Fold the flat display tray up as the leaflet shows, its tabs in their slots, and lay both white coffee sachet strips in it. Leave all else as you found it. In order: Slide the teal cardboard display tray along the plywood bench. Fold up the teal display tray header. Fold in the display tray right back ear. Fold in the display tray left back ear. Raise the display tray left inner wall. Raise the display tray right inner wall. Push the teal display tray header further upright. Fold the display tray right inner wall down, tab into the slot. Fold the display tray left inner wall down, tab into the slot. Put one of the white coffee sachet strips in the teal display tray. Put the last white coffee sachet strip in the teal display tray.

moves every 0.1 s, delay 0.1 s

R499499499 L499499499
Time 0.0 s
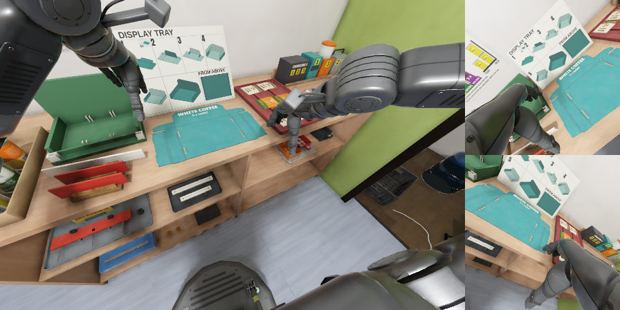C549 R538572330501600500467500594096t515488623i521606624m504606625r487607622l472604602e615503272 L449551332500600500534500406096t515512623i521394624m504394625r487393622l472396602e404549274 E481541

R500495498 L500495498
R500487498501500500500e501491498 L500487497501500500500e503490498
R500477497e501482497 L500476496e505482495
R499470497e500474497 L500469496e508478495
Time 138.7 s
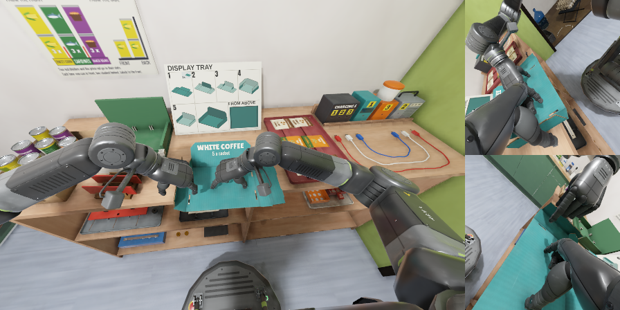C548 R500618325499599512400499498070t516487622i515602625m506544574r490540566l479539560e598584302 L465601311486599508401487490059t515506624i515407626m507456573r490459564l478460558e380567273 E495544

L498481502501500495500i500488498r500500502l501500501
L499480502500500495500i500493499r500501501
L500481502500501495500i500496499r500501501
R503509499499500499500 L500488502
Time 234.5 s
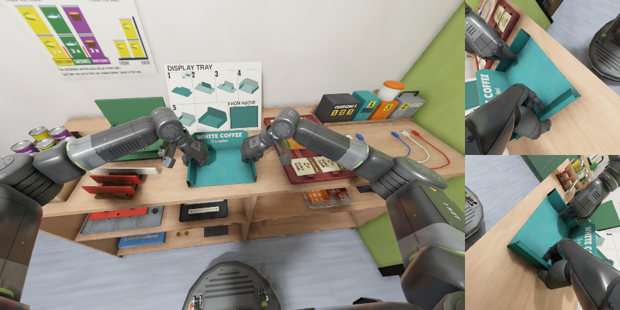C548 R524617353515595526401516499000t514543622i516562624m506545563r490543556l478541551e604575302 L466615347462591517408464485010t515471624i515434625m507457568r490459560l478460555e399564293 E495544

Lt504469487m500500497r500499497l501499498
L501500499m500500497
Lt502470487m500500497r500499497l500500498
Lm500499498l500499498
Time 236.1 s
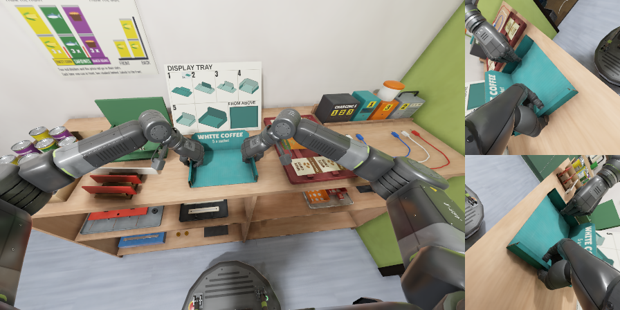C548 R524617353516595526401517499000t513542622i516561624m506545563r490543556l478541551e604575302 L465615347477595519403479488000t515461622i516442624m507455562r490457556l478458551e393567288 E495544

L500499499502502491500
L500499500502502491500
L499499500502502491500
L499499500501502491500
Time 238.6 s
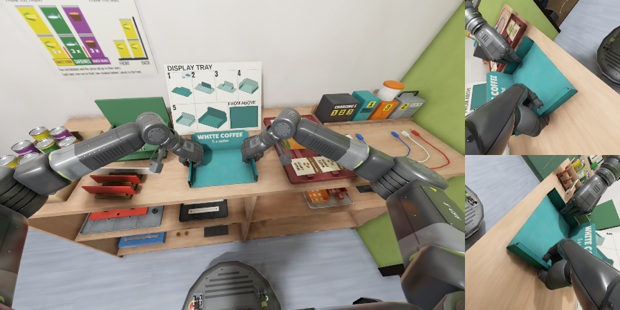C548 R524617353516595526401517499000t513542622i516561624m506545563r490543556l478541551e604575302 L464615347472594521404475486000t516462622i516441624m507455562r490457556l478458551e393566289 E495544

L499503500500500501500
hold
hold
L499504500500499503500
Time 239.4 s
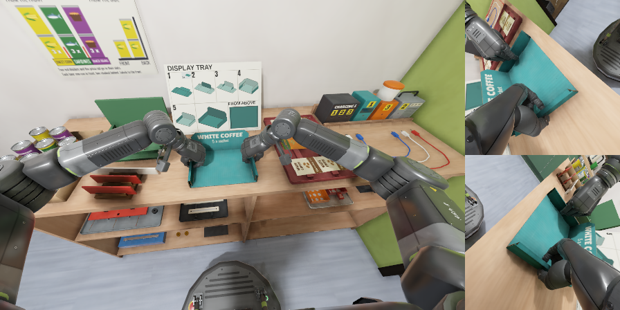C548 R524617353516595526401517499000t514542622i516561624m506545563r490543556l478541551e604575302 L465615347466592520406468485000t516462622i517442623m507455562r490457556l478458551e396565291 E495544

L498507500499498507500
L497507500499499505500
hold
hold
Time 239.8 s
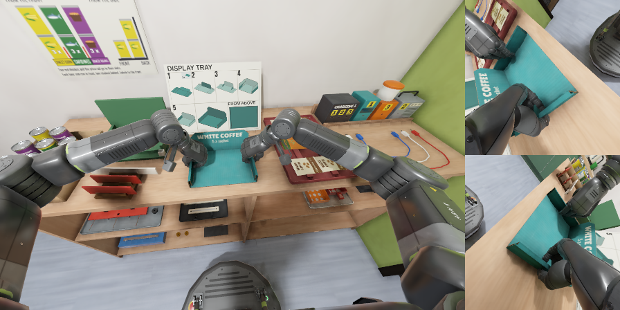C548 R524617353516595526401517499000t514542622i516561624m506545563r490543556l478541551e604575302 L465615347459589519409462484000t516462623i516442623m507455562r490457556l478458551e398564293 E495544

Rt502512495i501493498 Lt502488496i501507499
R499504499t501504499i501498500 L496505500t501496499i500502500
R498503499t500499500i500501500 L496504500t500501500i500499500
R497501498t500499500 L496503500t500501500
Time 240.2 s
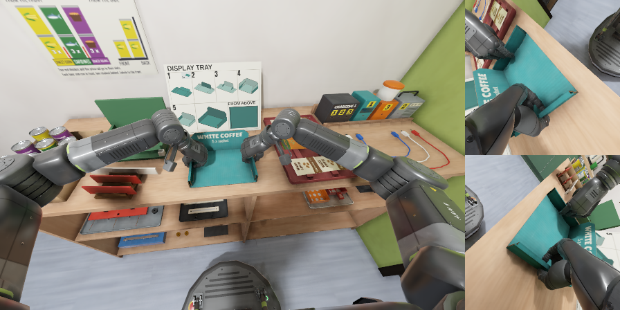C548 R524617353516595526401517499000t513540623i516561624m506545563r490543556l478541551e604575303 L465616347459589519409461484001t516464623i516441624m507455562r490457556l478458551e398564293 E495544

R497499498t500499499i500503500 L497500501t500502500i500498500
R498495498t500499500i500504501 L497496500500500500500t500502500i500497500
R498489499498498501500t500493500i499508501m500500502r500499501l500499501 L497490500499501494500t500508500i500492501m500500502r500501501l500501501
R499483499496498502500t501485501i499512501m500499505r500500503l500499504 L497483500498502489500t499511501i499488502m500503504r500500503l500500503e488497491
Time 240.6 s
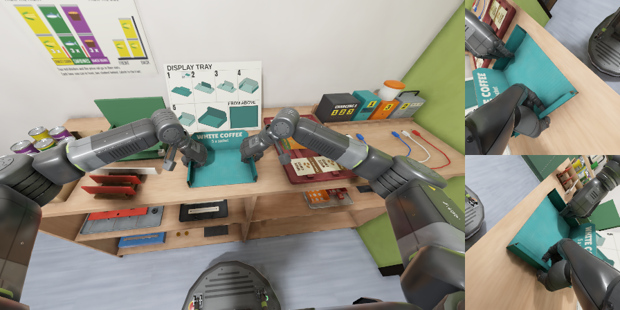C548 R523615352516596525401517498003t513537623i516566625m506545563r490543556l478541551e603574302 L464614346461590519408463485006t516467623i516437624m507455563r490457556l478458551e397564292 E495544

R500481499496498502500t501486502i499508501m500500506r500498506l500499503 L497480500498502486500m500502507r500501504l500501504e486497489
R500480499496499503500i500503500m500500506r500499503l501499506 L496480500498503486500i499496501m500502508r501503505l501503504e487498489
R501480500497499503500t501496501i500498500m500500505r500497504 L497481499498503485500t500503500r500502506l501502505
R501482500497499503500t501498500m500499504r500498503l501499504 L498482499498502486500m499499505r500500503
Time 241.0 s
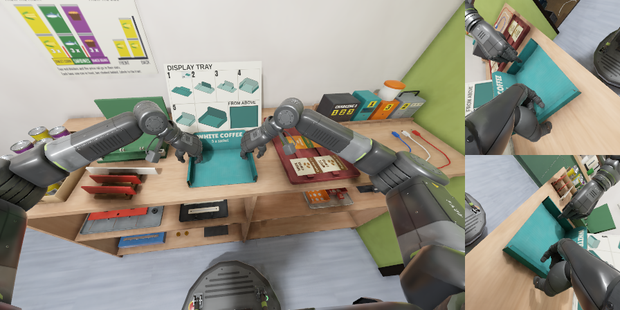C549 R516613347512597520401513495020t514523624i515573625m506545570r490541562l479539557e597577298 L457613341479596517402481489018t515476624i515429625m507457571r490460562l479461556e385569282 E495544

R501488500497500502500m500499504r500499503l500500502 L499488499499501491500t500501500m500500502r500499503
Rr500500502l500500501 Lm500499502r500500502l500500502
hold
Rr500501502
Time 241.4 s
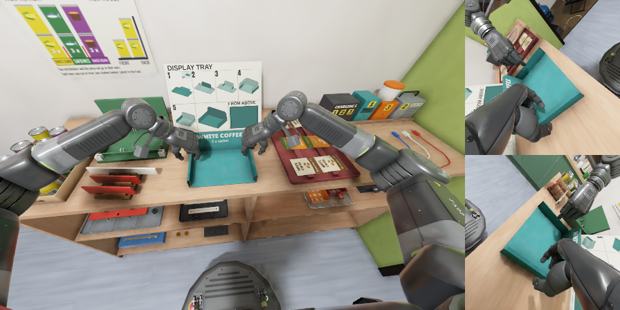C548 R523605352510598517401511495020t515522624i515572625m506544574r490540566l479539559e603571304 L464604347487598516401489490020t515478624i515429625m507456574r490459566l478461560e391564286 E495544

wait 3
R500500499
R501500499
hold
hold
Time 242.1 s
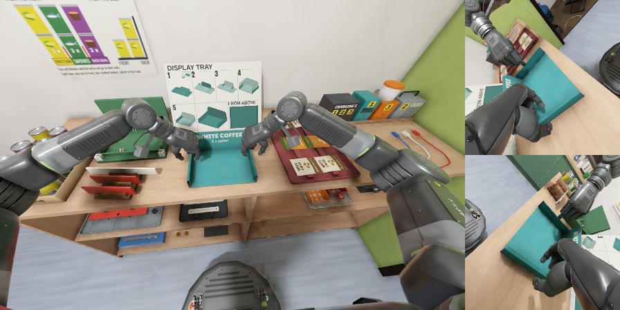C548 R524605352510598517401511495020t515522624i515572625m506544574r490540566l479539559e603571304 L464604346487598516401489490020t515478624i515429625m507456574r490459566l478461560e391564286 E495544

hold
R504499498497498505500 L495500498496501494500
R509499497494497510500 L489500498494501489500
R513500498494497513500 L485501498495501486500
R513502499497498513500 L487502498498501487500
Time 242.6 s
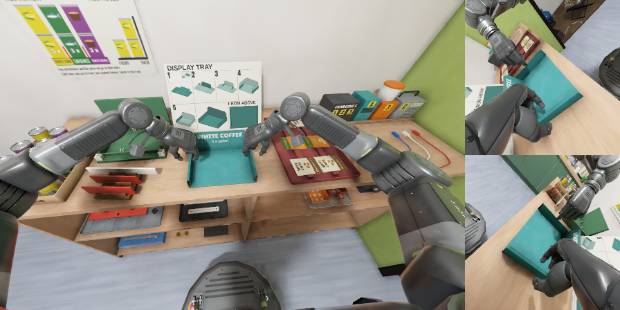C548 R525605352502599513400503492020t515522624i515572625m506544574r490540566l479539559e606573301 L461605346496599511400497491020t515478624i515429625m507456574r490459566l478461560e388566283 E495544

R511504500498499512500 L489504498500501488500
R508505500499499510500 L491506499501501489500
R505506500499499508500 L494507499501501491500
R502506500500499506500 L497507499501501494500
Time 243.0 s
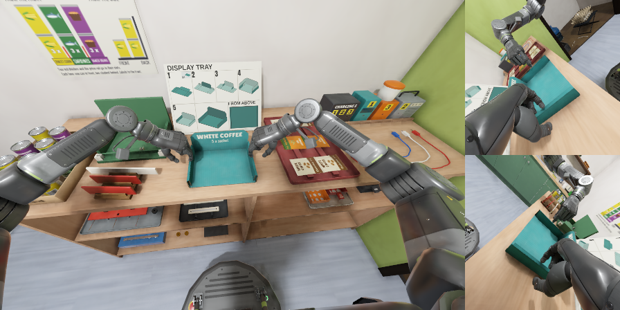C548 R528607352486599510401487490020t515522624i515572625m506544574r490540566l479539559e610577296 L458607346512599511401513493020t515478624i515429625m507456574r490459566l478461560e385571278 E495544

R501507500 L499506500500500497500
R500506500500500501500 L499508499
R500508500 L500509499
R499509500 L500511499
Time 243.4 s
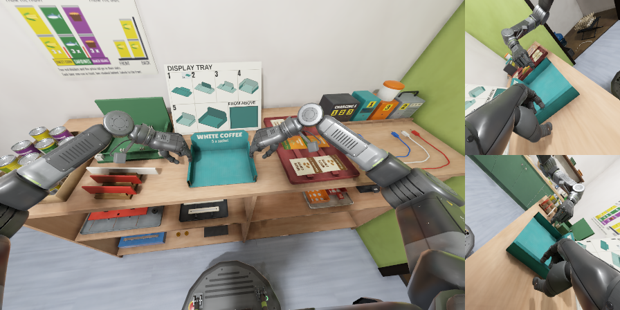C548 R528608352481598510402482489020t515522624i515572625m506544574r490540566l479539559e610578296 L458608346517598512402518493020t515478624i515428625m507456574r490459566l478461560e385572277 E495544

hold
R500509500
Ri500499501
hold
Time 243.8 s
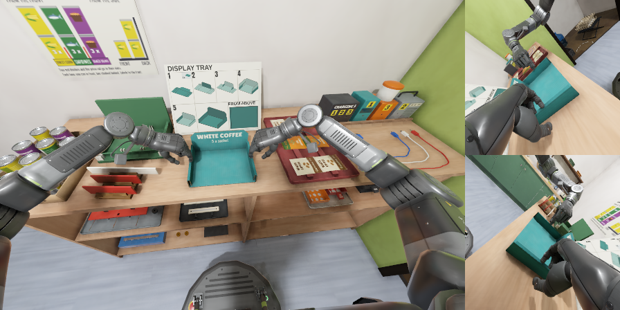C547 R528609353480597510402481490020t515522624i515572625m506544574r490540566l479539559e610579296 L458608347518598512402519493021t515478624i514427625m507456574r490459566l478461560e385573278 E495544

Li501503500
hold
R500505501t500494500i501506500 L499506500t500506500i501497500
R500500500t500488500i501513500 L499501500i501496501
R501493500499501498500t500484500i501521500 L500494500i501496501
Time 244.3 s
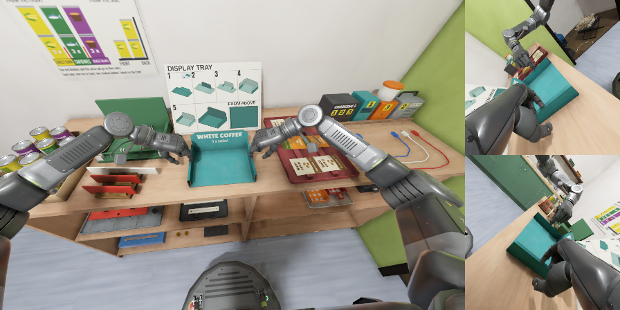C547 R529609353481598510402482490026t515517624i515574625m506544574r490540566l479539559e610579296 L457608347518598512402519493025t515481624i515426625m507456574r490459566l478461560e385573278 E495544

R502486499499503498500t500482500i501528499 L501488499i501496501
R509483498499507498500t500482500i500519499 L500484496500499501500
R517488496498512498500t500482499i499513498 L497484491500497500500i500499500e492489494
R523493496498517498500t500487499i499506499 L494486488499495500500i499501499
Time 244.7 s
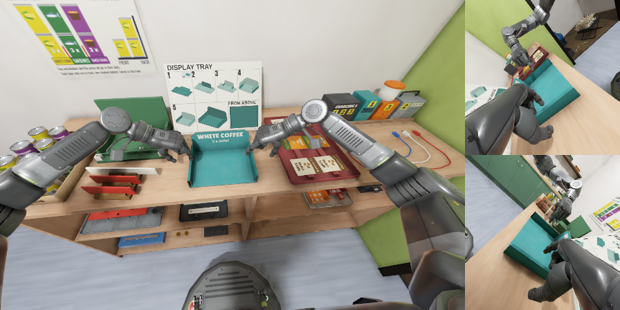C548 R529608346485598510401484502067t515492624i515604624m506544574r490540566l479539559e609580288 L453607339517598511402518491029t515483624i516422626m507456574r490459566l478461560e380574271 E495544

R524496496497518498500e521489482 L492488487499494500500
R523497497497518498500e520488483 L491488487499493500500
R522497498496518498500 L491489487499493500500
R523497498497519497500 L491489487498494500500
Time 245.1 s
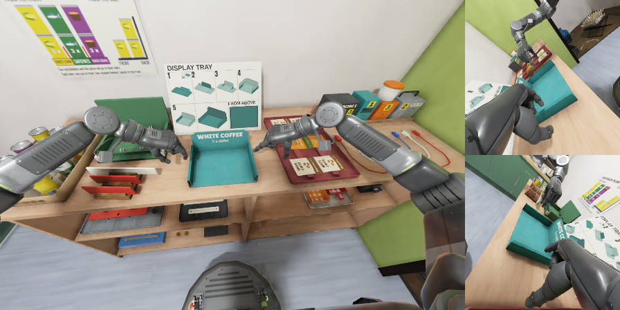C548 R541603351489599508404487523071t515488623i515605624m506544574r490540566l479539559e621572287 L454599340515598511403517482029t515484624i515423625m507456574r490459566l478461560e379567271 E495544

R523495497497518497500 L492488488499494500500
R523495496497518498500 L492488488499494500500
R524496496497518498500 L492488488499493500500
R525496496497518498500 L492488488498493500500
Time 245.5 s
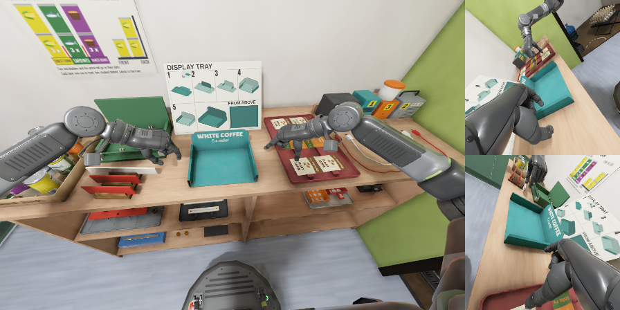C548 R546604345494600507413492548071t515488623i515605624m506544574r490540566l479539559e621571275 L445598333515598511405517475029t515484624i515423625m507456574r490459566l478461560e369567263 E495544

R524496497497518497500 L493488488498494500500
R523498497497518498500 L492488488499494499500
R522500498498518498500 L491489488499494499500
R522503498498518499500 L491490487499494500500
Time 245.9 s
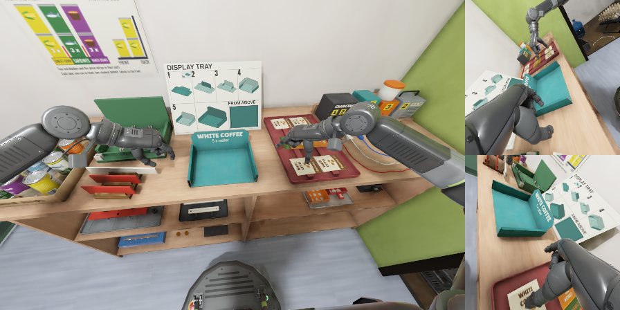C548 R555604344498600503427496568071t515488623i515605624m506544574r490540566l479539559e625567269 L442593328514598510407517467029t515484624i515423625m507456574r490459566l478461560e366564257 E495544

R521504498499519499500 L492490487499494500500
R521504498499519499500 L492489487499493500500
R522503499499519499500 L492488488498493500500
R523503499499518499500 L491488488498494500500
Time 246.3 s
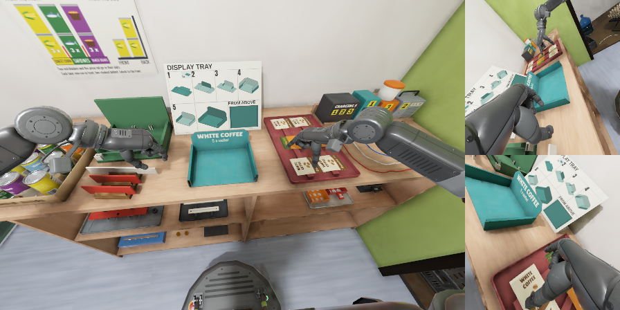C548 R564606344500600502447498585071t515488623i515605624m506544574r490540566l479539559e628565263 L439589324513599510411516458029t515484624i515423625m507456574r490459566l478461560e363561251 E495544

R523504499499518499500 L491488489498494500500
R522504499499518499500 L491488488499494500500
R522504499499519499500 L492488488499494499500
R523504499499519499500 L492489488499494499500
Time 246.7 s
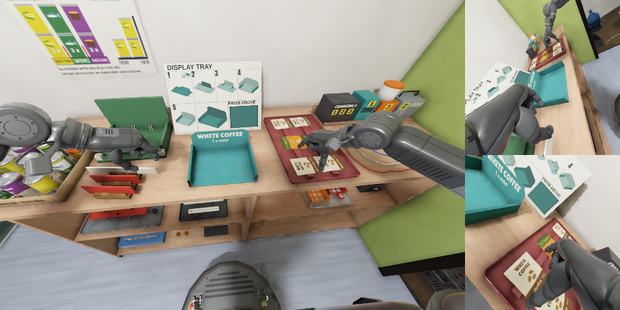C548 R573607344501600500469500595071t515488623i515605624m506544574r490540566l479539559e630563259 L435585319513599509414516451029t515484624i515423625m507456574r490459566l478461560e361559245 E495544

R523504499500519499500 L492490488499493500500
R518503500500515499500 L493492490499495500500
R509501500 L496496495499497500500
hold
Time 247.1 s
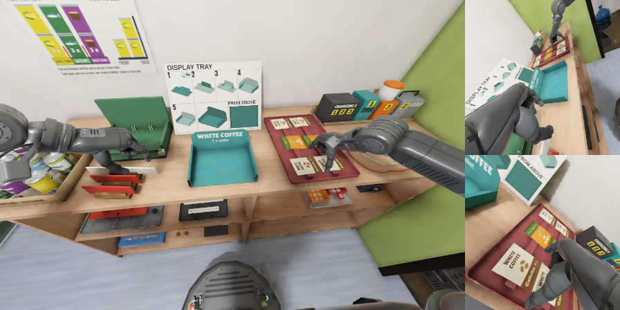C548 R580609343502600500489500599071t515488623i515605624m506544574r490540566l479539559e631562257 L433582316513599509418515445029t515484624i515423625m507456574r490459566l478461560e360557240 E495544

hold
L500499500
R500499500
hold
hold
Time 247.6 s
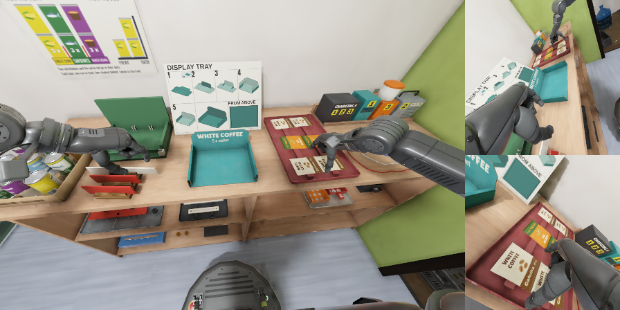C548 R580609343502600500488500599071t515488623i515605624m506544574r490540566l479539559e631562257 L433582316512599509418515445029t515484624i515423625m507456574r490459566l478461560e360557240 E495544

L499499501
hold
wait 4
Ri501501500m500500504r500499501
Ri503501500m499503521r500498512l501498505
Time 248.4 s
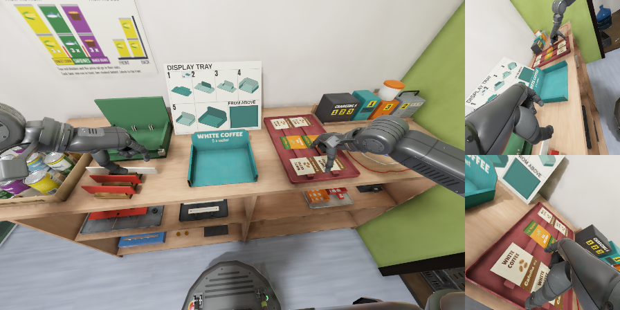C548 R580609343502600500488500599071t515488623i515605624m506544574r490540566l479539559e631562257 L433582316512599509418515445029t515484624i515423625m507456574r490459566l478461560e360557240 E495544

Ri505501500m498524542r498508537l501500525
Ri505500500m498548544r496541553l497523546
Rm499557528r495567541l491557540
Rm500540509l492563517
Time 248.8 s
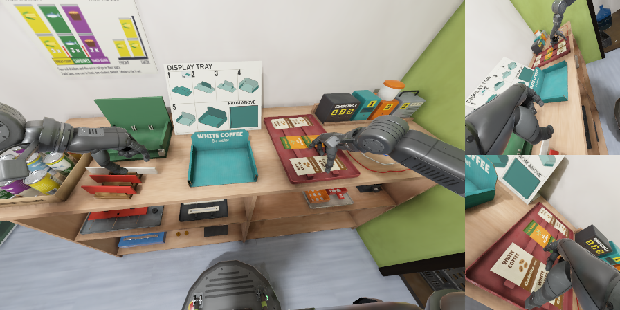C548 R580609343502600500488500599093t515488623i521605624m504586625r486575622l476560606e631562257 L433582316512599509418515445029t515484624i515423625m507456574r490459566l478461560e360557240 E495544

Rm500520501r502526502l497540498
Rr502510498l500517494
hold
Rl500504498
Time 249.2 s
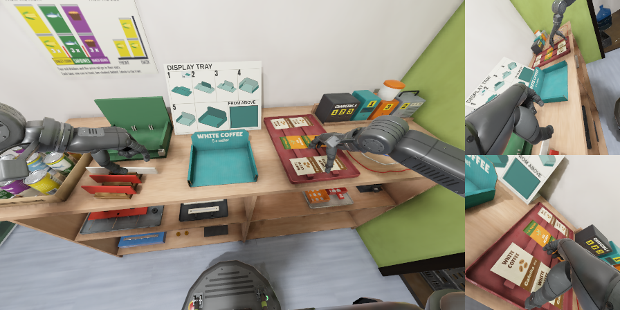C548 R580609343502600500488500599096t515488623i521606624m504606626r487604623l472602603e631562257 L433582316512599509418515445029t515484624i515423625m507456574r490459566l478461560e360557240 E495544

hold
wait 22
R500501501t500506502i500494502m500495500r500495500l500497502
R501503501
R501505500499500501500t500505501i500495501r500495500l500497502
